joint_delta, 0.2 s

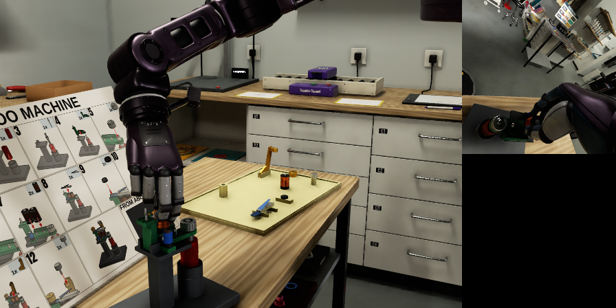R joints 65 13 -89 66 100 -57 -67, 480 66 154, 5 -4 -100, -31 95 -5, 14, tips 15 21 105, 20 47 104, 4 47 98, -9 36 48, -18 35 43. Torso joints 889. Base. Camera 435 683 402, -6 -96 -27, -100 7 0

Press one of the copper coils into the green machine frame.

R492492494475500493490486t498512497i499500500m501502506r500500500l500500500 T499 B500500500
